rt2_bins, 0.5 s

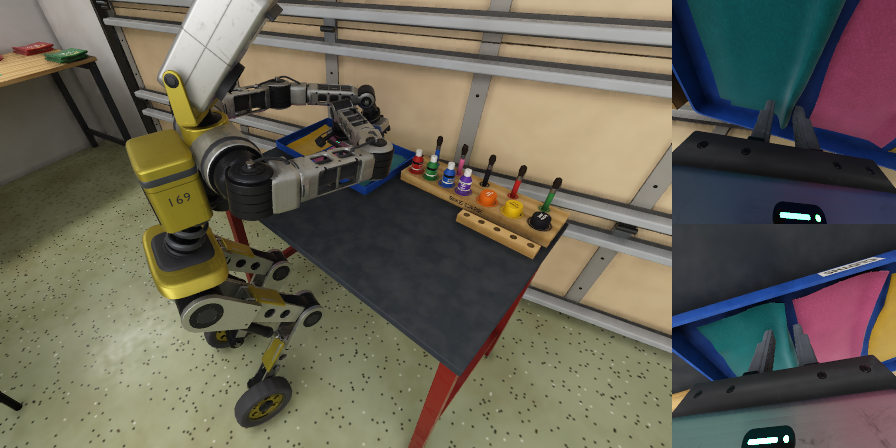R 471 98 46, 14 17 -97, -21 97 14, 26. L 651 132 33, 29 -5 -95, -21 97 -12, 26. Base. Camera -87 -738 648, 39 64 -66, 84 -54 -3

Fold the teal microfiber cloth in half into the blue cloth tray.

0 121 124 146 128 128 128 194 129 130 128 149 133 128 194 128 128 128
